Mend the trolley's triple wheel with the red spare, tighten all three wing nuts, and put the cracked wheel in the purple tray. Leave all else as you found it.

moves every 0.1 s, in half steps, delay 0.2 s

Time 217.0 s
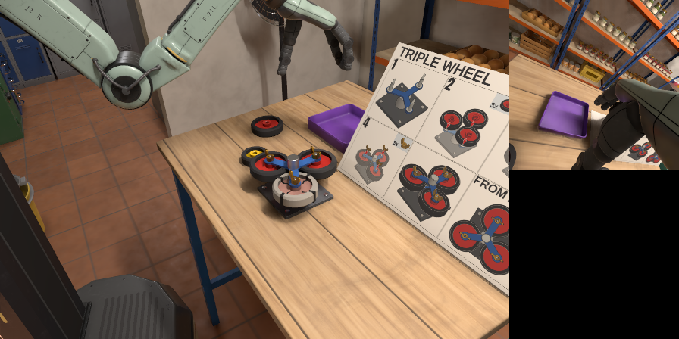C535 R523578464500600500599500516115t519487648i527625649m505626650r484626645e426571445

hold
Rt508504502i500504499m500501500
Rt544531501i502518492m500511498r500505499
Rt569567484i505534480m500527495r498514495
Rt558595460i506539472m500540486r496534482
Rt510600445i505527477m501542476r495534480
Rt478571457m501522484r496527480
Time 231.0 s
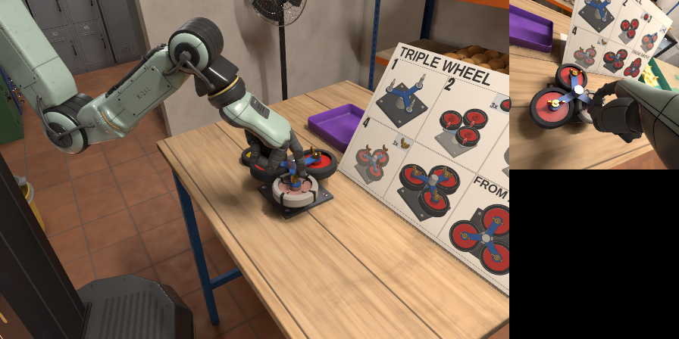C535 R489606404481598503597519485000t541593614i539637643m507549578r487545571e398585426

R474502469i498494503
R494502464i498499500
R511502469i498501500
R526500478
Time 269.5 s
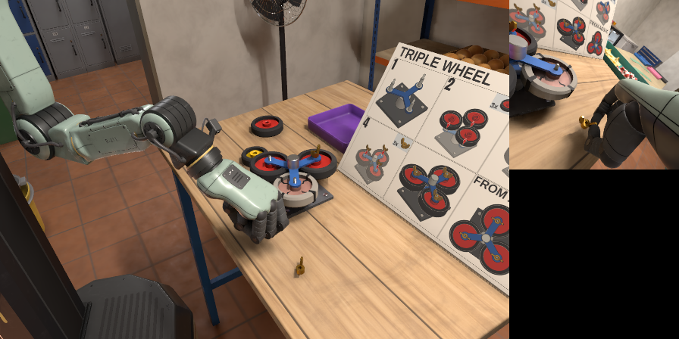C535 R489628379506600498588494453000t522544628i525562630m508554576r486552567e382588429

R499522502
R500512502
hold
hold
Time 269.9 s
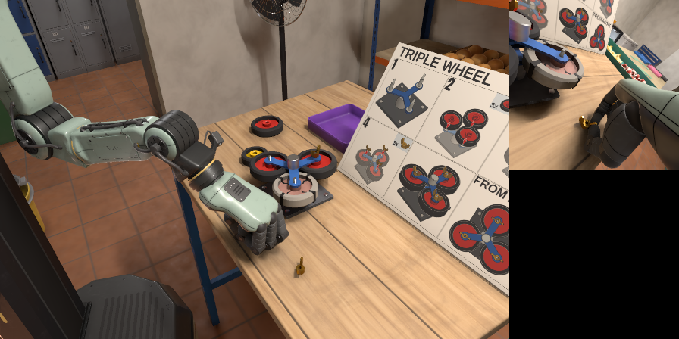C535 R489632379505600497588494452000t522544628i525562630m508554576r486552567e381588429

R500500500t501504499i501496498
Rt500501499i500499499
Rt500499500i500501500
hold
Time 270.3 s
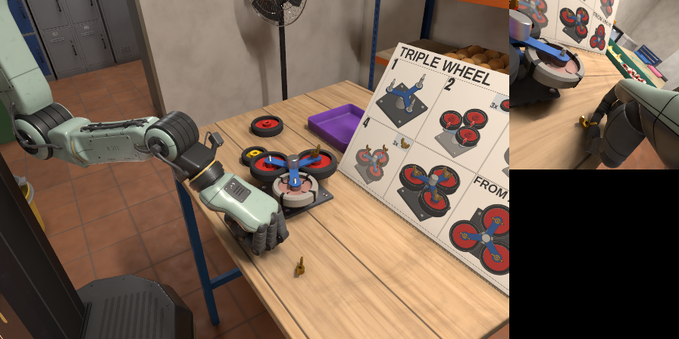C535 R489632379506600497588494452000t522543628i526562631m508554576r486552567e381588429

Rt500499500i500501500
hold
Rt500497500i499503500
Rt501493500i499508500m500499504r500499503
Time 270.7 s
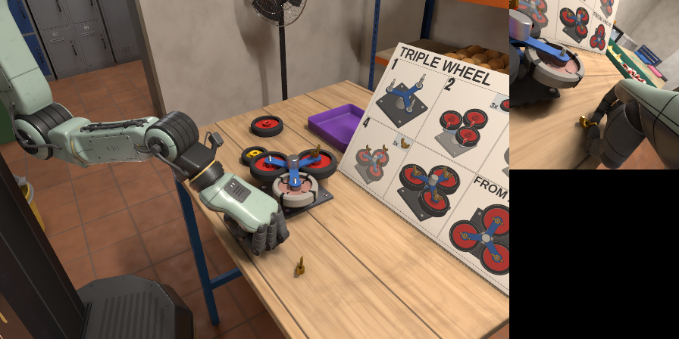C535 R489632379506600497588494452000t522542628i525564631m508554576r486552567e381588429

Rt500491500i498513500m500498508r500499506
Rt500494501m500498509r500499506
Rt500498500m499500508r500499507
Rt500501500m499501505r500499506
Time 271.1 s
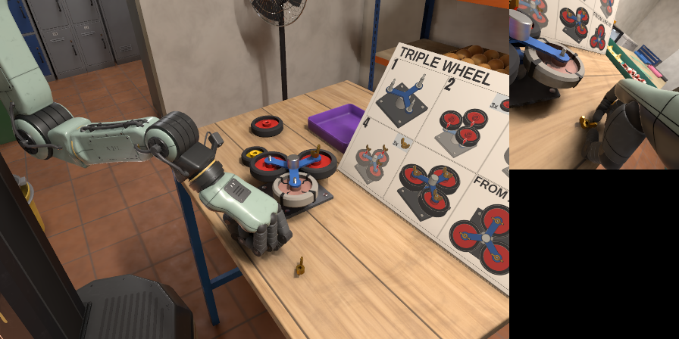C535 R489632379506600497588494452011t522533628i524576631m508551583r486550573e381588429

R500498500t500502500m500501503r500498505
R500486500
R500472500m500500501
R500462502m500500501
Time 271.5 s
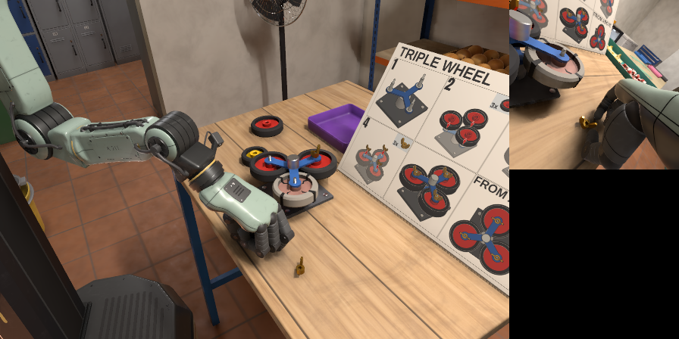C535 R489631379506600497588494452011t522535629i523577631m508552588r486548579e381588429

R500454502
R501440504
R504426507500502500500
R514414517
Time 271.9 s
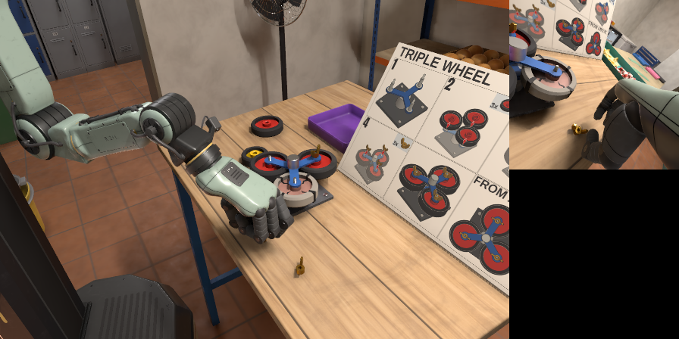C535 R489620380506600497588493452010t522535629i523577631m508552589r486548579e383588428

R524410533500504500500
R539430554500508502500
R554456572500508502500
R562478580500508500500
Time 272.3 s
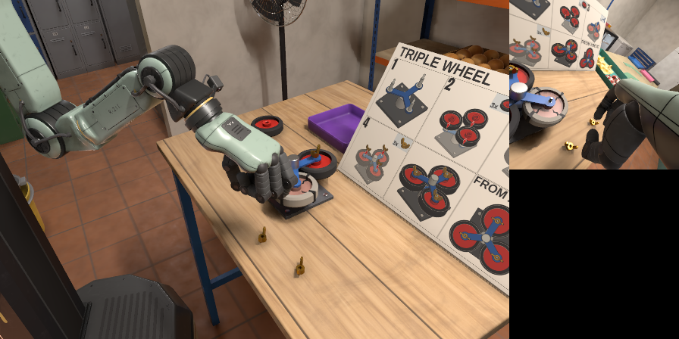C535 R494603387506600496586493449010t522535629i523577631m508552589r486548579e391586427

R562492580502508500500
R562498580502508500500
R561498578500508500500
R554502572500508500500
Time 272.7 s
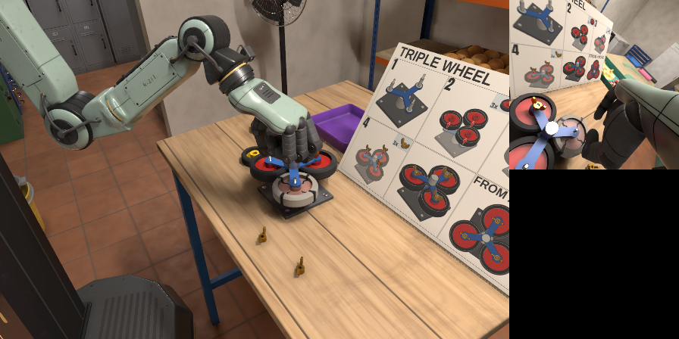C535 R508600405506600496582493443010t522535629i523577631m508552589r486548579e401584431

R543506560500506500500
R530510542500504500500
R518512525501504498500
R509508510
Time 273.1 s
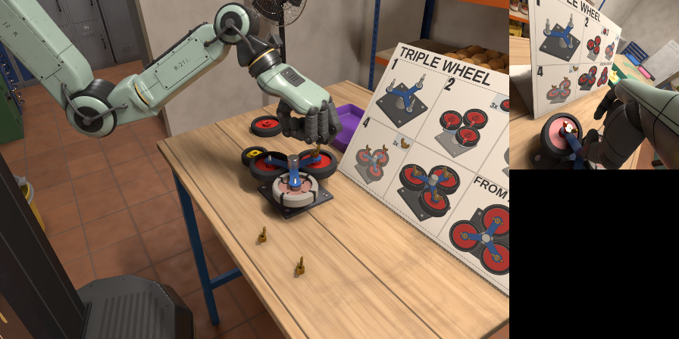C535 R518601418505600495579494439010t522535629i523577631m508552589r486548579e409581436

hold
R500500500500500500500
hold
R500502500
R498510500500506500500
R496522501500512500500
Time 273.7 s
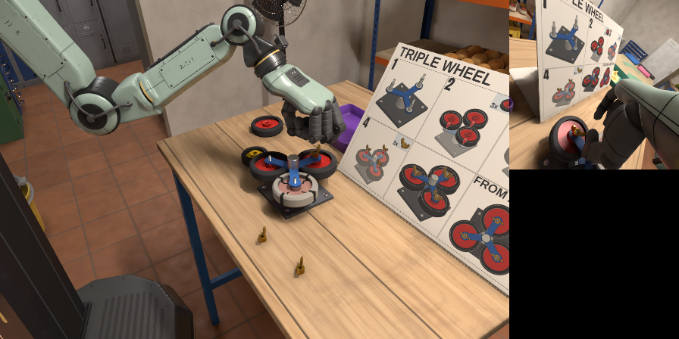C535 R519602420506600496578493438010t522535629i523577631m508552589r486548579e410580436

R498534500500510500500
R500538500500506500500
R499532502
R499524502
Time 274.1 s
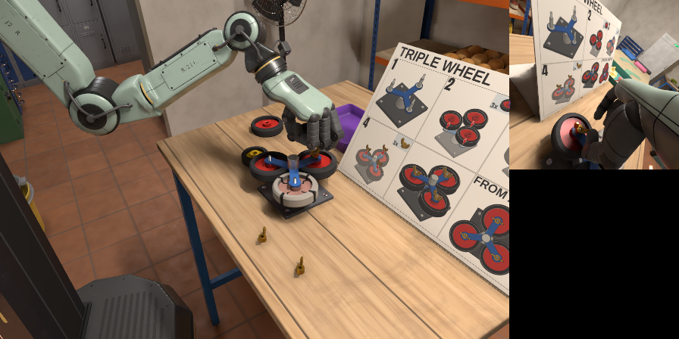C535 R518608420505600496574493433010t522535629i523577631m508552589r486548579e409581437

R498512500
hold
R500500500
hold
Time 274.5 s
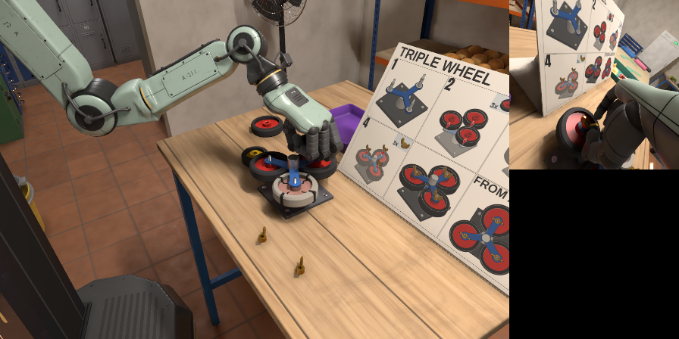C535 R518612420505600496574493433010t522535629i523577631m508552589r486548579e407581437

Rt500501500i500498500
Rt500504500i501495500
Ri501495500
Rt500503500i501495500
Rt500502500i500495500
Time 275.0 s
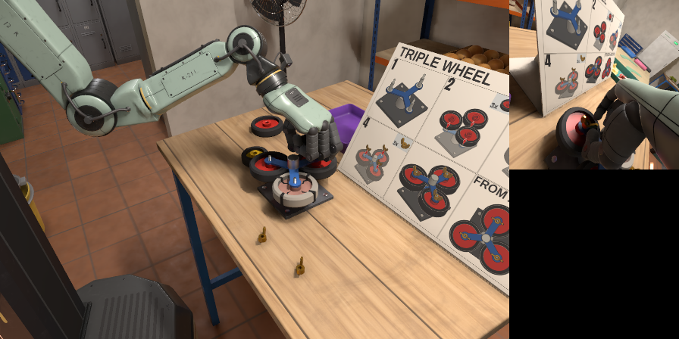C535 R518612420505600496574493433006t522538629i524574631m508552589r486548579e407581437

Ri500495500
Rt500502500i501495500
Rt500504500i501495500
Rt500504500i501495500
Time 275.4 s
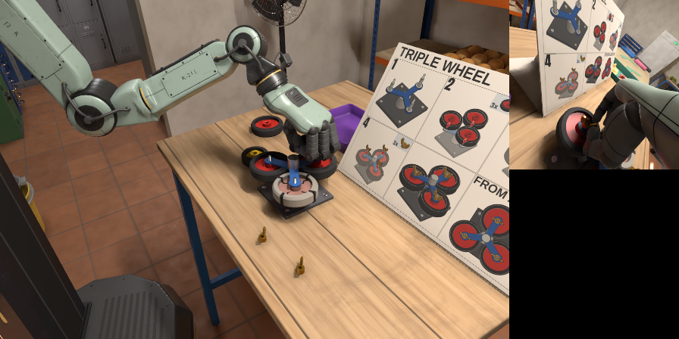C535 R518612420505600496574493433001t522540629i524568631m508552589r486548579e407581437

Rt500505500i500497500
R500498500t500500499i500499499
R500490500t500502498i500497498m500500499r500500499
R500480502t501504497i501495497m500500496r500500497
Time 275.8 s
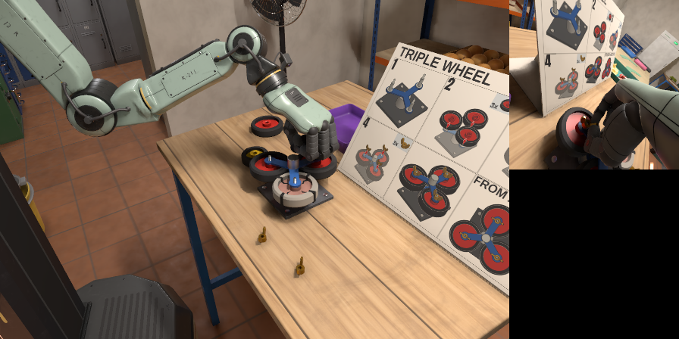C535 R518612420505600496574493433000t522544629i525564631m508552589r486548579e407581437

R498474511500496500500t501506497i501495497r500500496
R497474521500490500500t501505498m500500496r500500496
R493478543500482500500t501506498i501495498m500500496r500500497
R490484564500478500500m500500496r500501497
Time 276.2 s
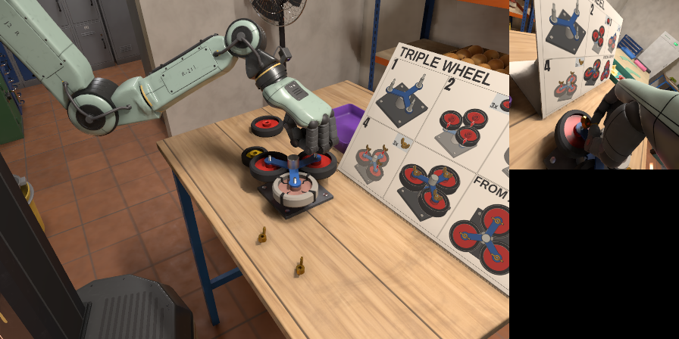C535 R518608422505600496575493434000t522544628i525563630m508552586r486548576e408581438

R485492586500474500500m500500496r500501497
R482500601500470502500m500500496r500501497
R485514604500470502500m500500496r500501497
R490530597502472500500
